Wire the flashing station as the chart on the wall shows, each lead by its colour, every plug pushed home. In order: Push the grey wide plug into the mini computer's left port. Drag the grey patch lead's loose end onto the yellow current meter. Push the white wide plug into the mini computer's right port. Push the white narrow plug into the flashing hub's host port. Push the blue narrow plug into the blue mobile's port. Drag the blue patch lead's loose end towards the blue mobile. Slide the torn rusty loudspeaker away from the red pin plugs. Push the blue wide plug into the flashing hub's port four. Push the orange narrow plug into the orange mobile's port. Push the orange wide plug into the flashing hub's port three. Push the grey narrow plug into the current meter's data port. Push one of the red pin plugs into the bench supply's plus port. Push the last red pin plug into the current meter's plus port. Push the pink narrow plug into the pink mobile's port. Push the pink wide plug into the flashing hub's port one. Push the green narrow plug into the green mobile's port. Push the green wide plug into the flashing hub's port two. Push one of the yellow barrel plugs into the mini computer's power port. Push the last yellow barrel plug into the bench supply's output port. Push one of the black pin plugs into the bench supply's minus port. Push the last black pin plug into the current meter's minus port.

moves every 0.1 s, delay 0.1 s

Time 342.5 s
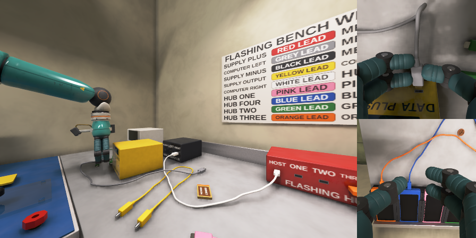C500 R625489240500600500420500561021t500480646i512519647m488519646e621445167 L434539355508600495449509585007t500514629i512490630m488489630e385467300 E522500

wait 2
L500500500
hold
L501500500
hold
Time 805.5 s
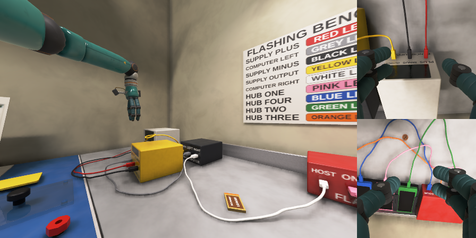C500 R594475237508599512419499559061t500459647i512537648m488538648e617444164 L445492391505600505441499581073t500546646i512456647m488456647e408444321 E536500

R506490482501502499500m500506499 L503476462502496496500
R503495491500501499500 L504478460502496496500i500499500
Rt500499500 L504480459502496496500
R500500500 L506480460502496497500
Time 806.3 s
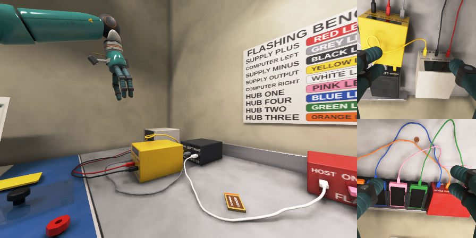C500 R596472230510599513421500561079t500451646i512548647m488548647e615444158 L448475361514598514433499574080t500549646i512452647m488452647e390451308 E536500

hold
hold
hold
hold
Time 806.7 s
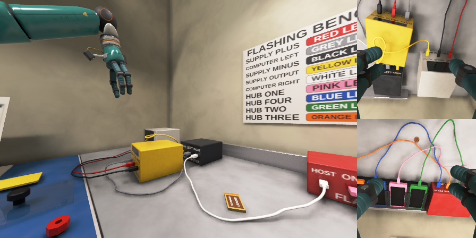C500 R596472230510599513421500561079t500451646i512548647m488548647e615444158 L448473358515598515432499573080t500549646i512452647m488452647e389451307 E536500

hold
hold
hold
hold
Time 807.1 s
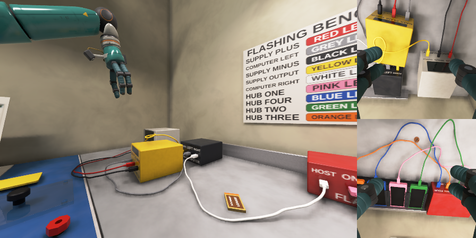C500 R596472230510599513421500561079t500451646i512548647m488548647e615444158 L448473358515598514432499573080t500549646i512452647m488452647e389451307 E536500

hold
hold
hold
hold
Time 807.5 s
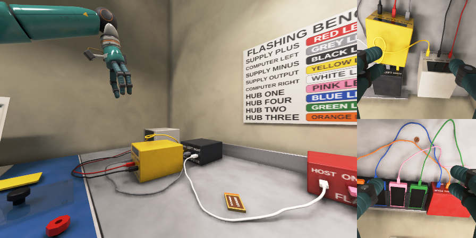C500 R596472230510599513421500561079t500451646i512548647m488548647e615444158 L448473358515598514432499573080t500549646i512452647m488452647e389451307 E536500

done
